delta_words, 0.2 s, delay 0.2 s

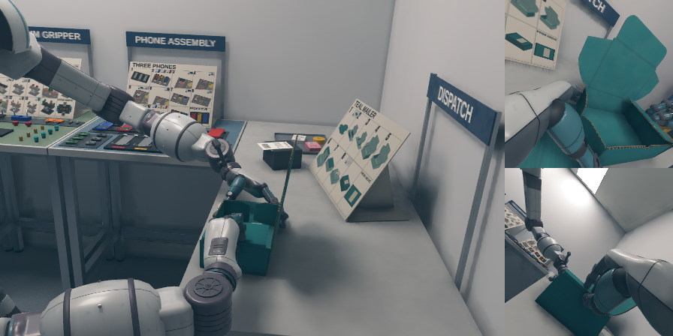R -20 517 887, 26 52 81, -4 -84 55, 9, tips 22 46 152, 30 77 155, 5 74 154. L 7 567 1117, -13 50 -86, -99 -2 14, 119, tips 16 21 149, 31 -161 136, 6 -157 149. Base. Camera 1447, 1 36 93, 100 -4 0

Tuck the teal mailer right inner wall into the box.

R right 1 down 18 away 1 tipaway 0 close 9t500500500i500496499m500499500 L left 1 down 2 near 3 cw 1t498496501i501504504
